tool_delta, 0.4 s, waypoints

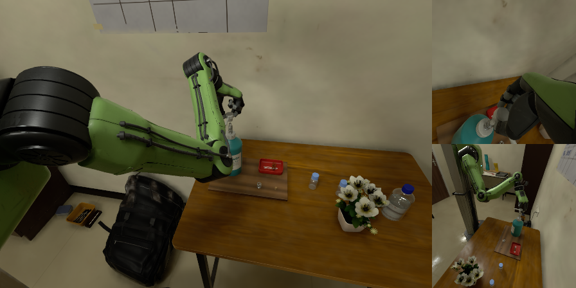R 20 437 717, 0 100 0, 91 0 42, 23, tips 15 27 124, 24 65 125, 6 66 125, -10 43 56. Base. Camera 729, -4 62 78, 100 6 0

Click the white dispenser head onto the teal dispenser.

R500501503498500499485t502526491i497485495m500488495r500500500 B500500500
